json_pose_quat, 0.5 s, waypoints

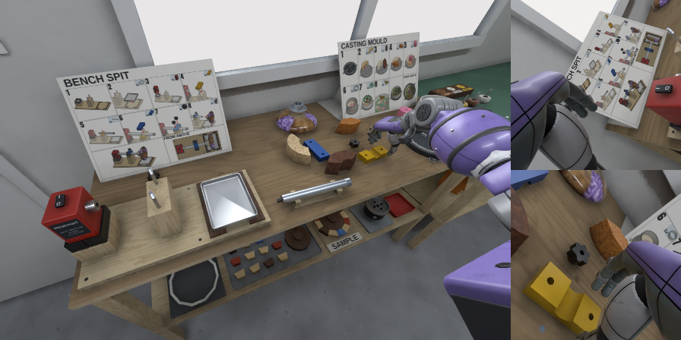R 526 -632 41, 2 -29 -96, 100 5 0, 54, tips 15 12 124, 21 82 125, 4 82 125, -12 82 122. L 515 331 252, 41 9 -91, -71 65 -26, 89, tips 15 5 124, 21 -98 126, 4 -99 125, -13 -99 122. Base. Head -22 45. Camera 162 -30 493, 65 -26 -71, -37 -93 0
{"right": {"position": [0.526, -0.632, 0.041], "rotation": [0.107, 0.680, 0.718, -0.101], "gripper": 0.054, "thumb": [0.015, 0.012, 0.124], "index": [0.021, 0.082, 0.125], "middle": [0.004, 0.082, 0.125], "ring": [-0.012, 0.082, 0.122]}, "left": {"position": [0.515, 0.331, 0.252], "rotation": [0.211, -0.413, 0.885, -0.047], "gripper": 0.089, "thumb": [0.015, 0.005, 0.124], "index": [0.021, -0.098, 0.126], "middle": [0.004, -0.099, 0.125], "ring": [-0.013, -0.099, 0.122]}, "base": [0.000, 0.000, 0.000], "head": [-0.377, 0.792]}

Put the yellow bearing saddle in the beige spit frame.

{"right": {"position": [0.526, -0.632, 0.018], "rotation": [0.109, 0.679, 0.718, -0.104], "index": [0.021, 0.082, 0.126]}, "left": {"index": [0.021, -0.099, 0.125]}}
